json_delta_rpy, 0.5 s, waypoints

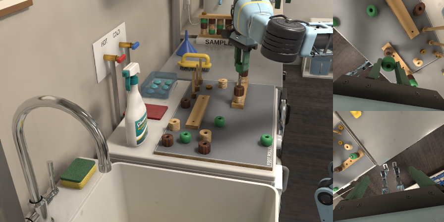R 428 -55 1173, 0 0 -100, 0 -100 0, 110. L 422 322 1025, 0 0 -100, 86 -52 0, 36. Base. Camera -92 1441 1509, 53 -69 -48, -80 -59 -3

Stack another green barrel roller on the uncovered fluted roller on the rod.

{"right": {"position": {"x": 0.2, "y": -0.5, "z": -0.1}}, "left": {"position": {"x": 0.0, "y": 0.0, "z": -35.0}, "rotation": {"roll": 0.1, "pitch": -0.1, "yaw": 0.0}, "grip": 0.24}, "base": {"forward": -0.5, "left": 0.1, "turn_left": 0.0}}
